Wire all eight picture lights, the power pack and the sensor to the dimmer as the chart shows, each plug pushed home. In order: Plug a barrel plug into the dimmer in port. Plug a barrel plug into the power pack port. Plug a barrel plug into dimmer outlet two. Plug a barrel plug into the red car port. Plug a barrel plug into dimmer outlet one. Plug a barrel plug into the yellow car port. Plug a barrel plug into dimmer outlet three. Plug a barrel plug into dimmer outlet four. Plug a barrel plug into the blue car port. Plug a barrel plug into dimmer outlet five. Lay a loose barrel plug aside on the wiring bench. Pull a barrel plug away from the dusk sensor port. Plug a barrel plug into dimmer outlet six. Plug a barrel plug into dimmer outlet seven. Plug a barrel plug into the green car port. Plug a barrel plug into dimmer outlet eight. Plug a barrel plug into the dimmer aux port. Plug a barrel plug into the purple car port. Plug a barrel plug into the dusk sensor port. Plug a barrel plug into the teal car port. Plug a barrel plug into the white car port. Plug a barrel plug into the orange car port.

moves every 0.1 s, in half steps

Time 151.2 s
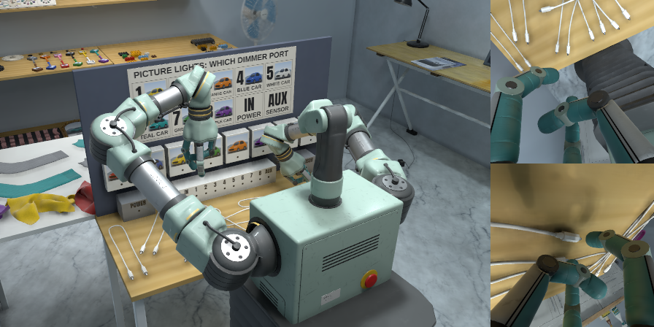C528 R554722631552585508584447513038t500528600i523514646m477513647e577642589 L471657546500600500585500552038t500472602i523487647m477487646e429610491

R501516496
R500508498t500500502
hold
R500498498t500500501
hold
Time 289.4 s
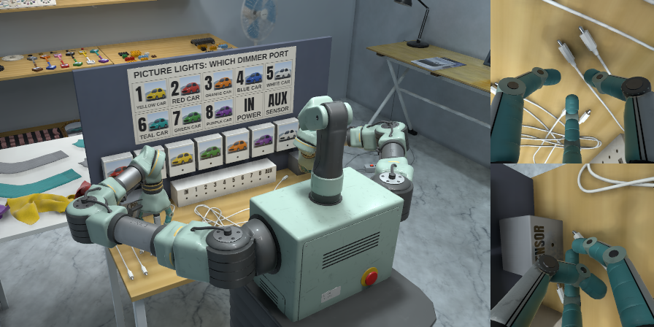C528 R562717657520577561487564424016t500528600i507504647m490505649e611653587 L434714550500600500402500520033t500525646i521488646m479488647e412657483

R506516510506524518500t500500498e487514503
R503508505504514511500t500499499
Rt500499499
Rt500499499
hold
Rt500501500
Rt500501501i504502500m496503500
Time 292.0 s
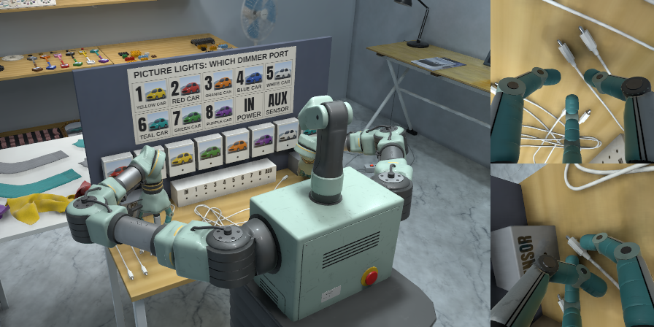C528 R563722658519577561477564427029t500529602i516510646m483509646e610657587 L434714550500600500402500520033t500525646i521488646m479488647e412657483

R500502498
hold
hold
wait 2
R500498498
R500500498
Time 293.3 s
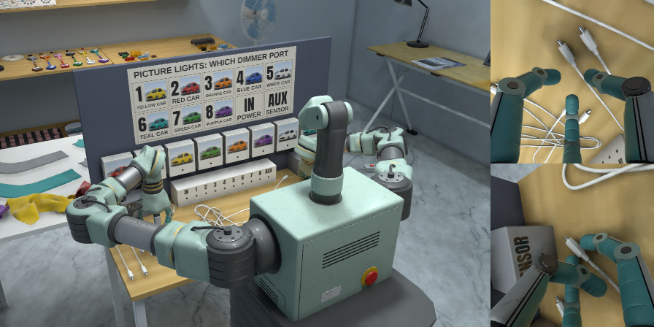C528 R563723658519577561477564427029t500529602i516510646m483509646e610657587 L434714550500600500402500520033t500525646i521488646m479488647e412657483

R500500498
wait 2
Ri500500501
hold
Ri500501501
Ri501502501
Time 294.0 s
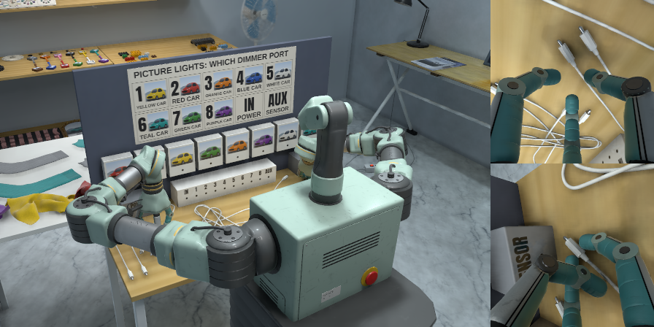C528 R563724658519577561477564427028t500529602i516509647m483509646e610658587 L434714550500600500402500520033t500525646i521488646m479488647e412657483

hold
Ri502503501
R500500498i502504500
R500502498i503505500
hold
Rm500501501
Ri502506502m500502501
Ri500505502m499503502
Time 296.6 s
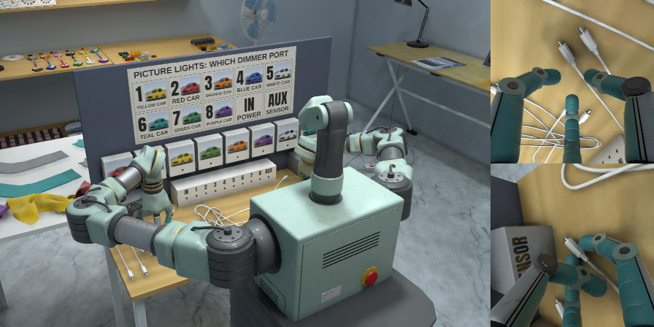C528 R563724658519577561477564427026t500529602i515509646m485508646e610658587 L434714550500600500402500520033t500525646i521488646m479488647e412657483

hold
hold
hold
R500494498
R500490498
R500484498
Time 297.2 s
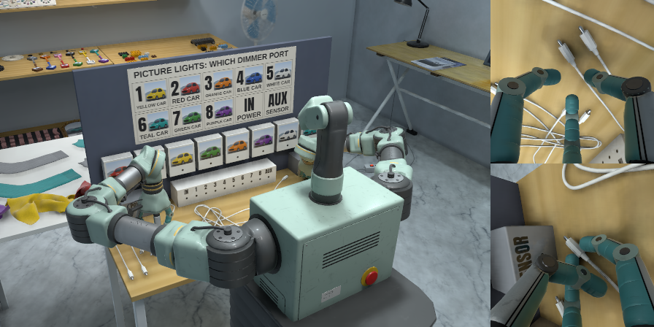C528 R563723658519577561477564427026t500529602i514510646m485508646e610657587 L434714550500600500402500520033t500525646i521488646m479488647e412657483

R500482498
R500484498
hold
hold
hold
R500504498
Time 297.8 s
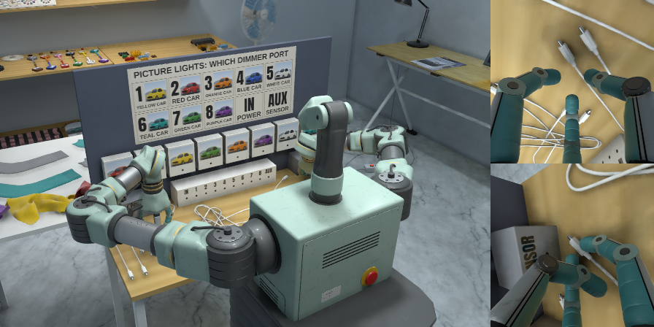C528 R563721658519577561477564427026t500529602i514511646m485508646e611656587 L434714550500600500402500520033t500525646i521488646m479488647e412657483

R501512496
hold
R500504498
hold
hold
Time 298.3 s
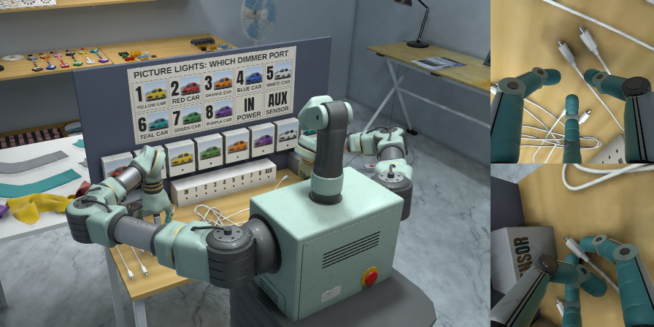C528 R564723658519577561477564427026t500529602i514511646m486508646e610658587 L434714550500600500402500520033t500525646i521488646m479488647e412657483

Ri499500501
Ri498501500
hold
Ri498497500m504498500
Ri498495500
hold
Rm504498500
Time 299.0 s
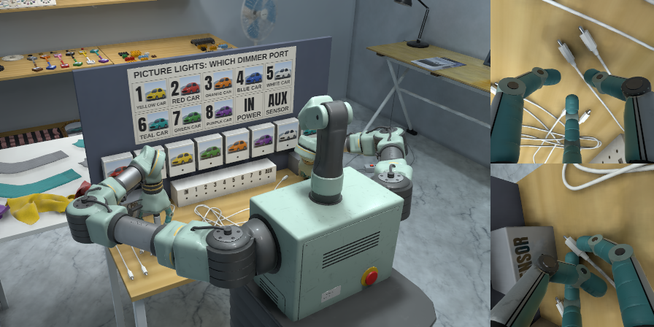C528 R563723658519577561477564427022t500529602i512507647m488507647e610658587 L434714550500600500402500520033t500525646i521488646m479488647e412657483

Ri498498500
Rm504499500
Rm505499500
Rt500499499m505500500
Ri498499499m506500499
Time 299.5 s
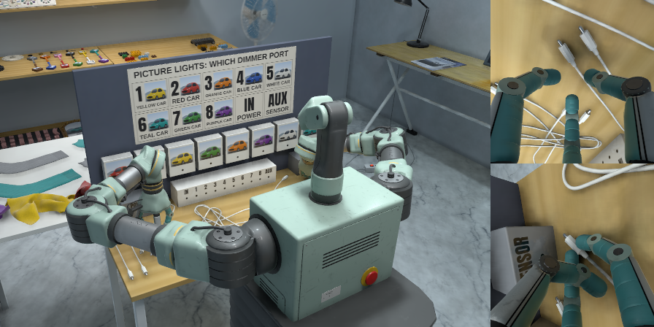C528 R563723658519577561477564427020t500528601i513506648m490505649e610658587 L434714550500600500402500520033t500525646i521488646m479488647e412657483

hold
hold
R500494498
R500490498
R500484498
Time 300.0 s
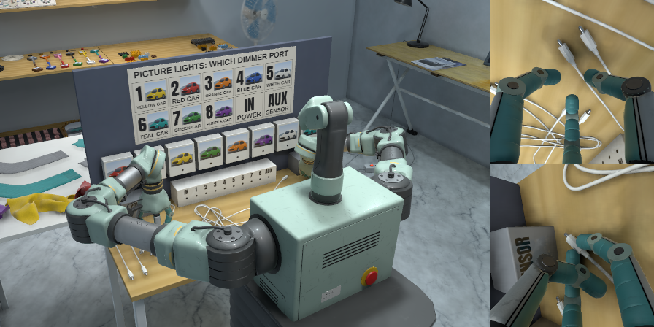C528 R564723658519577561477564427020t500528601i514506648m491506648e610657587 L434714550500600500402500520033t500525646i521488646m479488647e412657483

R499482496
R499484496
hold
hold
hold
R500494498500494500500
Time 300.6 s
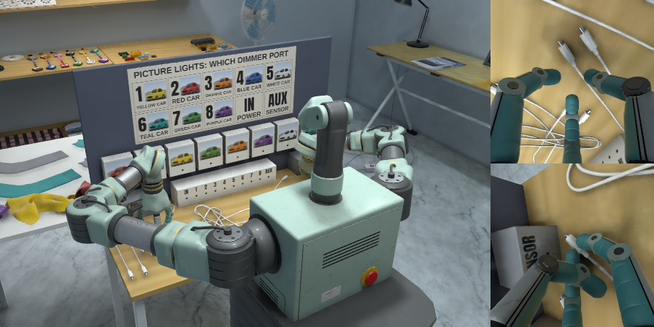C528 R563721658519577561477564427020t500528601i514506648m491506648e611656587 L434714550500600500402500520033t500525646i521488646m479488647e412657483

R501492496500486500500
R501490496500478500500
R501490496500474500500
R501490496500470500500
R501490494500470500500
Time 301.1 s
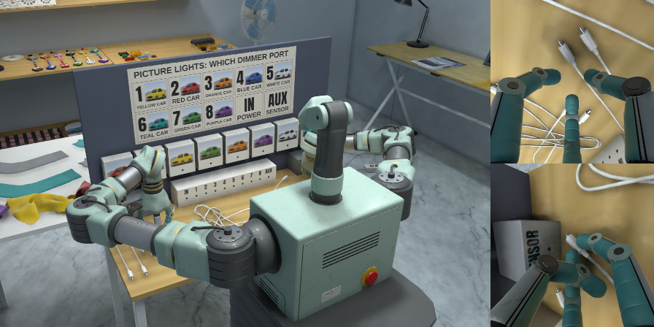C528 R563720658509577563489564424020t500528601i514506648m491506648e616656585 L434714550500600500402500520033t500525646i521488646m479488647e412657483

R501490494500470502500
R501488496500470502500
R501490496500474500500
R501490496500478500500
hold
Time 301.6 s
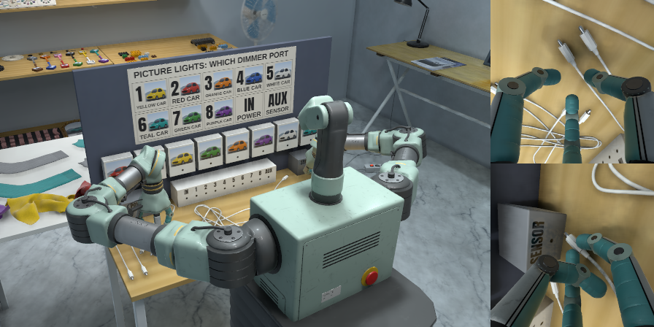C528 R563718657495577563505564423020t500528601i514506648m491506648e623656582 L434714550500600500402500520033t500525646i521488646m479488647e412657483

hold
hold
hold
hold
R500496498500494500500
R500496498500486500500
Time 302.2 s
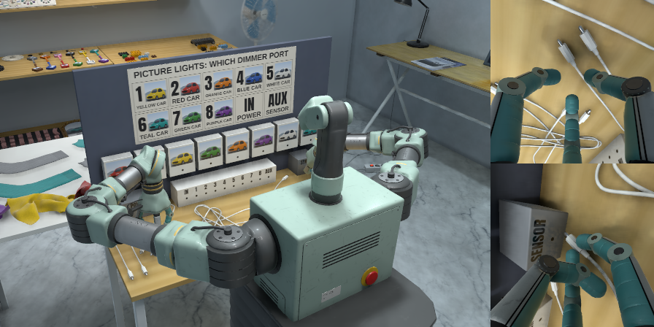C528 R563718657493577563508563423020t500528601i514506648m491506648e624656582 L434714550500600500402500520033t500525646i521488646m479488647e412657483

R500494500500478500500
R498494500500474500500
R498494501500470500500
R500494502500470500500
R500494502500470500500t500500498m499498499
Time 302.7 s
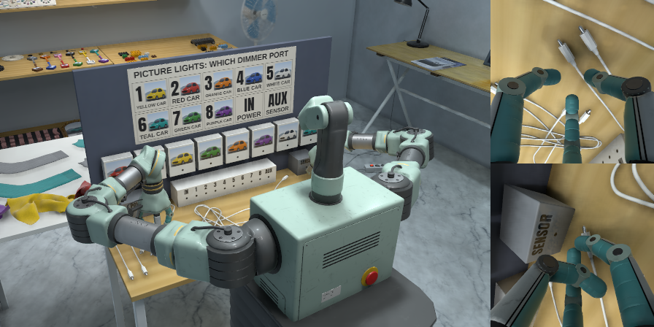C528 R563718658481578560523563426016t500528601i511505647m495506647e628656580 L434714550500600500402500520033t500525646i521488646m479488647e412657483

R498492500500470500500t500500499
R498494500500474500500
R498494500500480500500t500500501
R498496500500488500500
Rt500499499
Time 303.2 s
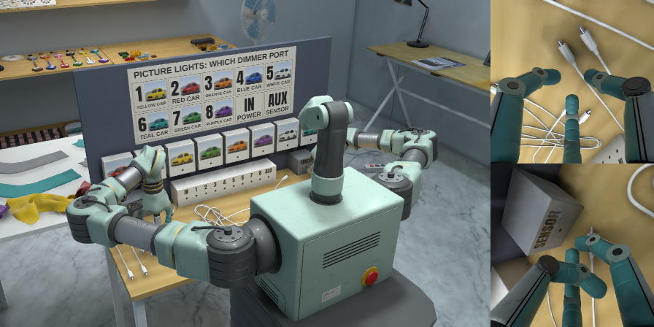C528 R562717659470578556536563431016t500528601i511505647m493504646e630656579 L434714550500600500402500520033t500525646i521488646m479488647e412657483

Rt500499499
R499496496t500499499
Rt500500498
Rt500501501
R500496498500508500500t500501502
R501496496500516500500t500501503
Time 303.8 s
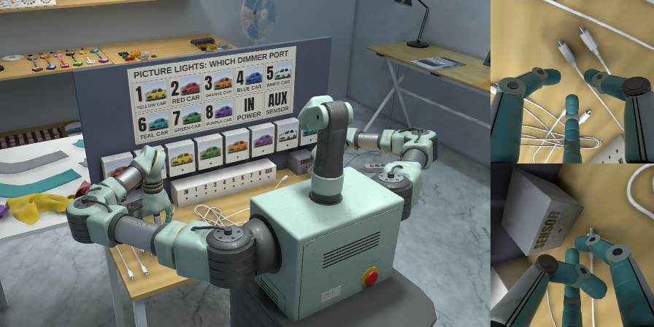C528 R562717659471578556535563430016t500528600i511505647m493504646e630656579 L434714550500600500402500520033t500525646i521488646m479488647e412657483

R499498496500528500500t500501502e481496510
R499500496502534500500
R499500496502538500500t500500501
R501500496502540500500t500500499
R499498496500540500500
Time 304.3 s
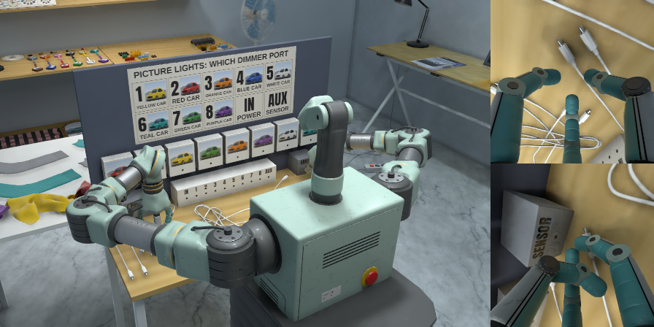C528 R563718658487577562514563424017t500528602i511505647m493504646e627656581 L434714550500600500402500520033t500525646i521488646m479488647e412657483

R499500496500540500500
R499500496500540498500
R500500498502540499500
R500498498502540499500t500500501
R501500496502540500500
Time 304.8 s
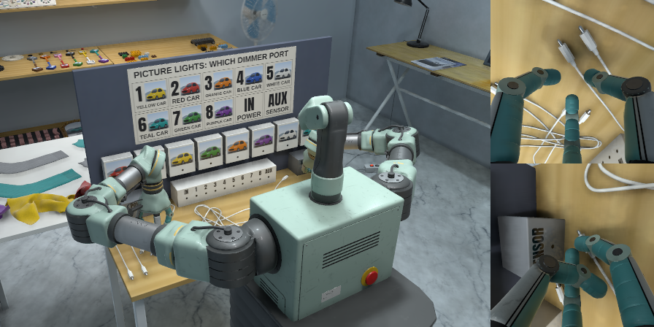C528 R563718658505577564493564423017t500528601i511505647m493504646e618656584 L434714550500600500402500520033t500525646i521488646m479488647e412657483

R501500496500540500500t500500501
R499500496500538500500t500500501e445496518
R500498498500532498500e447486516
R500498498500526498500t500500499
R500498498500516500500
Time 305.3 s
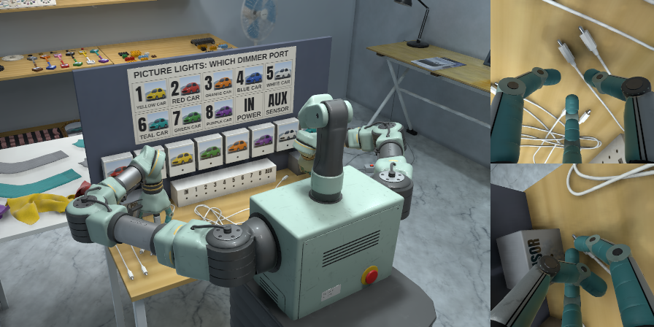C528 R564719658524577560472564429017t500528602i511505647m493504646e609654587 L434714550500600500402500520033t500525646i521488646m479488647e412656483

R500498498500508500500e480496506
hold
hold
Rt500500501
Ri502503499m493504500
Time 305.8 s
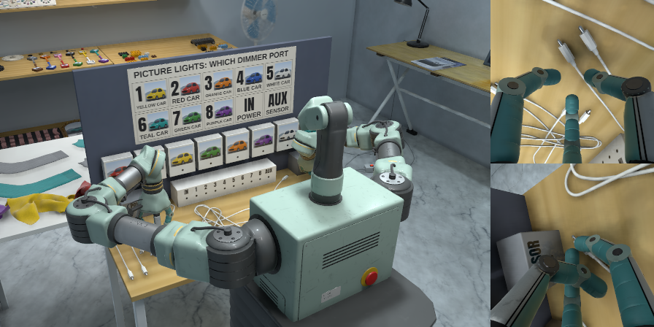C528 R564719658525577559470564429017t500529602i511505647m493504646e607653588 L434714550500600500402500520033t500525646i521488646m479488647e412657483

Ri502503500
Ri502502500
hold
Rt500500499
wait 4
Rt500500501
hold
hold
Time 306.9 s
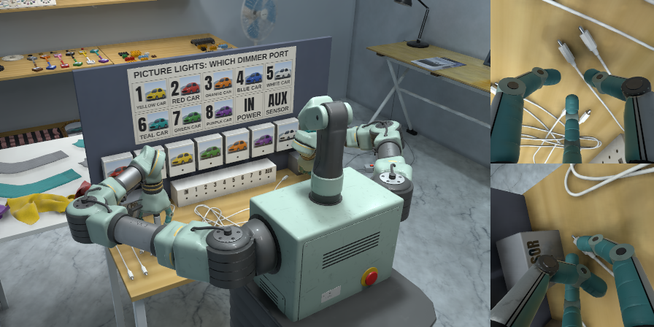C528 R564719658525577559470564429024t500529602i513507647m486508646e607653588 L434714550500600500402500520033t500525646i521488646m479488647e412657483

R501500496
R501504496e491498502
R501510496
R499512498
R500514498e487504503
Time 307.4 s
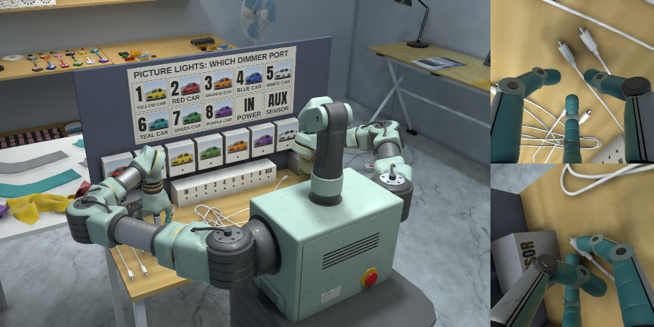C528 R564722658525577559470564429024t500528602i513507647m486508646e607653588 L434714550500600500402500520033t500525646i521488646m479488647e412657483

R500514498
R501510496
R501508496t500500499
R501504496
Rt500500501m501500500
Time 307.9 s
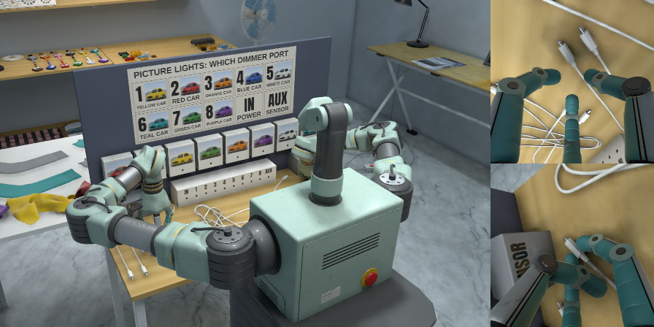C528 R564724658525577559470564429023t500529601i513507646m486507646e606654588 L434714550500600500402500520033t500525646i521488646m479488647e412657483

Rt500500501i501502500m501501501
Ri501503501m501502501
Ri502504501m501503502
Rt500500499i502505502m501505502
Rt500499498i502506502m500506502
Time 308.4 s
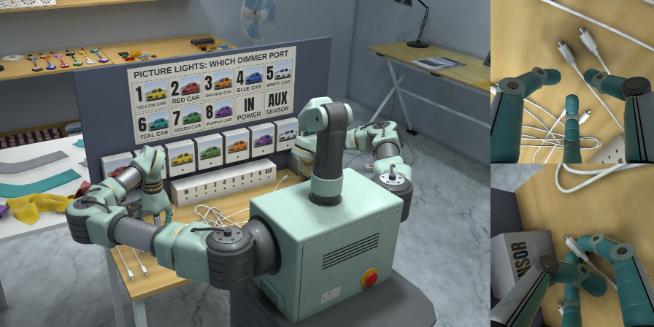C528 R564724658524577560470564429023t500529602i514508647m488507647e606654588 L434714550500600500402500520033t500525646i521488646m479488647e412657483

hold
Ri495497500m505497499
Rt500500501m504497500
Rt500501502
Rm505498500
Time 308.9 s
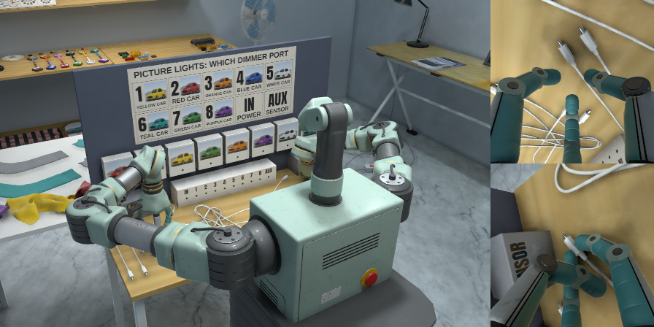C528 R564724658525577559470564429020t500528602i512505648m488504648e606654588 L434714550500600500402500520033t500525646i521488646m479488647e412657483

Rm507500499
Rm509501498
hold
hold
R502500499
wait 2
R502496499
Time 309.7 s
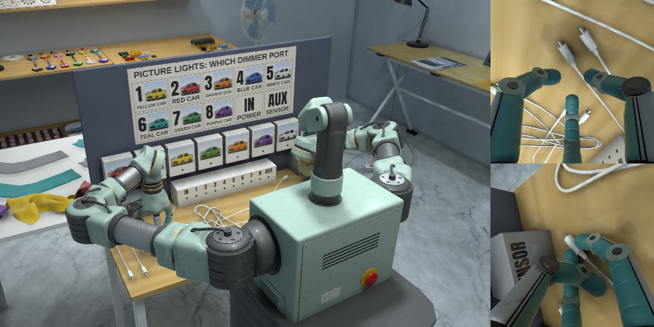C528 R564724658524577559470564429020t500529602i513504648m490504648e606654588 L434714550500600500402500520033t500525646i521488646m479488647e412657483

R502492499
R502488499
R500484498
R499482496
R499482496
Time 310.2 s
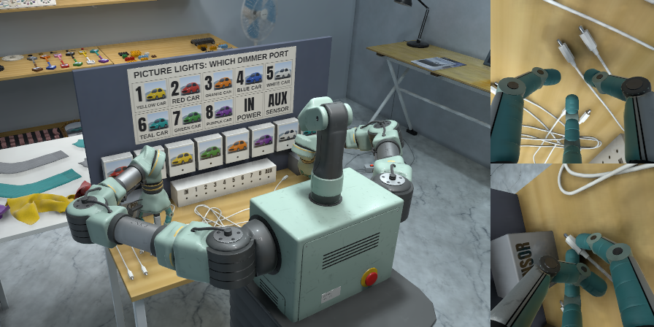C528 R564722658525577559470564429020t500529603i514505649m491505649e606653588 L434714550500600500402500520033t500525646i521488646m479488647e412657483

hold
R500492498
hold
hold
R500494498500494500500
R501492496500486500500
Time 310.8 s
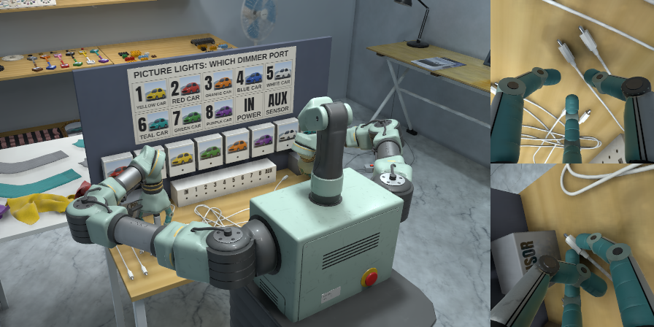C528 R564721658524577559471564429021t500529602i514505649m491505649e607652588 L434714550500600500402500520033t500525646i521488646m479488647e412657483

R501490496500476500500
R501488496500470500500
R501488496500466500500
R501488494500466500500
R501488494500466500500
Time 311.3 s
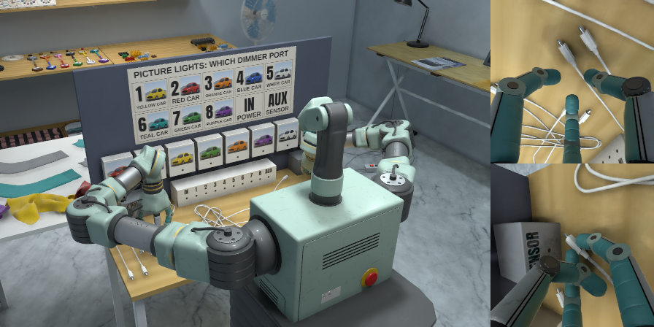C528 R564719658511577563487564424020t500529602i514505649m491505649e615652585 L434714550500600500402500520033t500525646i521488646m479488647e412657483

R501488496500466502500
R501488496500470502500
R501490496500476500500
R499492496500486500500
hold
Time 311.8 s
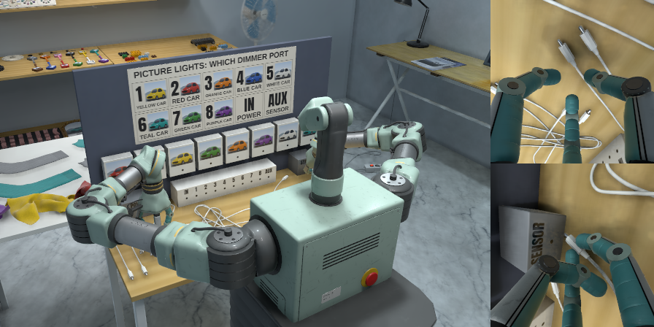C528 R564718657497577564503564423021t500529602i514505649m491505649e622652583 L434714550500600500402500520033t500525646i521488646m479488647e412657483

hold
hold
hold
R500496498500490500500
R500496498500482500500
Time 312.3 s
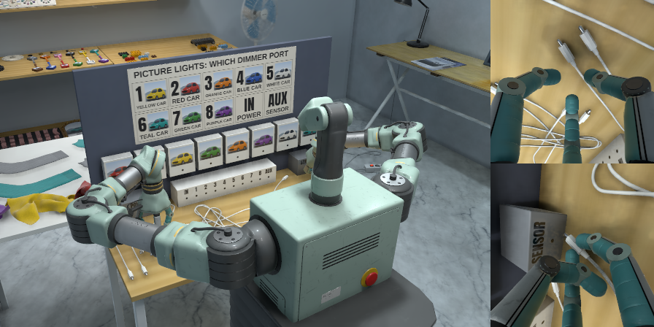C528 R563718657496577563505564423020t500529602i514505649m491505649e623652583 L434714550500600500402500520033t500525646i521488646m479488647e412657483

R500496498500476500500
R499494498500474500500
R499492498500472500500
R499492498502474500500e512496494
R500494498502482500500
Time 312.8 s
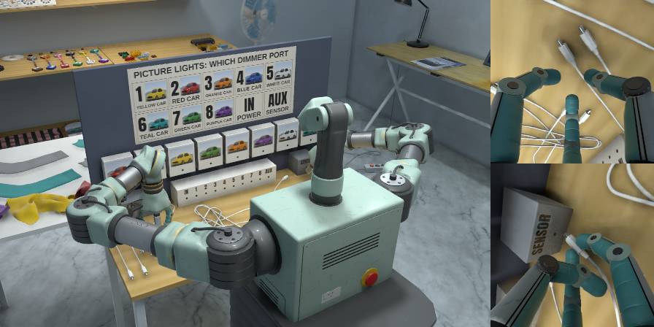C528 R563717657483577561520563425021t500529602i514506649m491505649e627652580 L434714550500600500402500520033t500525646i521488646m479488647e412657483

hold
hold
hold
hold
hold
